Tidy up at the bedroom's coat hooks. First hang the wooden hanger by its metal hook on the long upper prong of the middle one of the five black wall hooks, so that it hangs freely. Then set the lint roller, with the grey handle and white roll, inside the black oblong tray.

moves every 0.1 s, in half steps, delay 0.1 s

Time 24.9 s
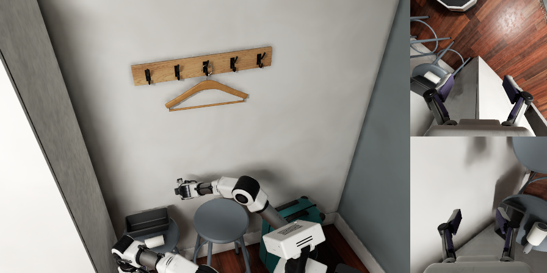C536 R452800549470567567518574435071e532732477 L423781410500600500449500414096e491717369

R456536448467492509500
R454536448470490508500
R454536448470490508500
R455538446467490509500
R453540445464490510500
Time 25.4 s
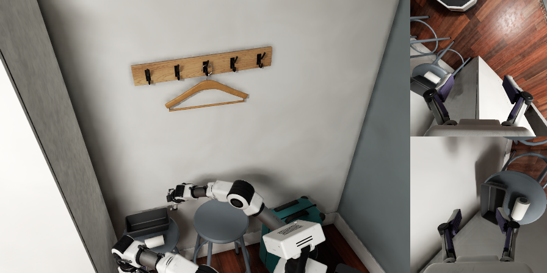C536 R439810534460581544518554418071e526738476 L423781410500600500449500414096e491717369

R452544442466488511500
R448548441466488511500
R445556437464486512500
R444564436464486512500
R445574439464486512500
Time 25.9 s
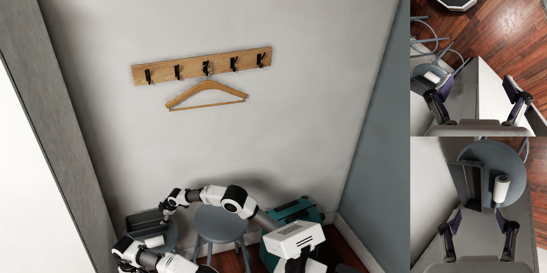C536 R427821521451585518523533408071e519748479 L423781410500600500449500414096e491717369

R450584446466488511500
R459590459471490511500
R476584476481494509500
R492568494
R501542503
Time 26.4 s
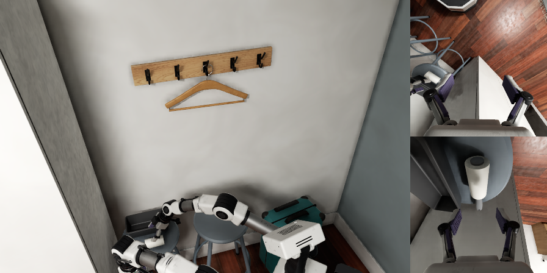C536 R416842511444583496528514405071e512763483 L423781410500600500449500414096e491717369

R504522502
hold
hold
hold
hold
hold
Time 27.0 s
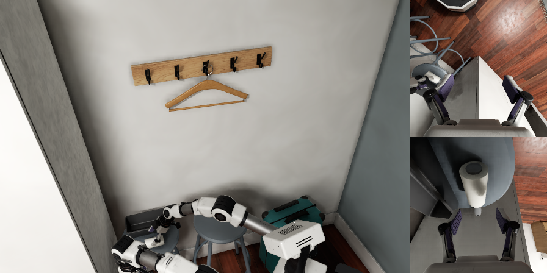C536 R416845511444583496528514405072e511765484 L423781410500600500449500414096e491717369

R504500502
R505500504
hold
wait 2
R503518503
R503538508
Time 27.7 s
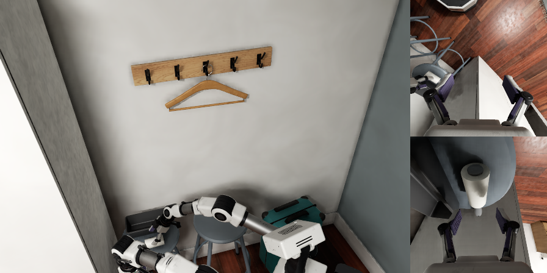C536 R416845512444583496528514405071e511766484 L423781410500600500449500414096e491717369

R503558512
R502564514
R502556510
R501542507
R501522503
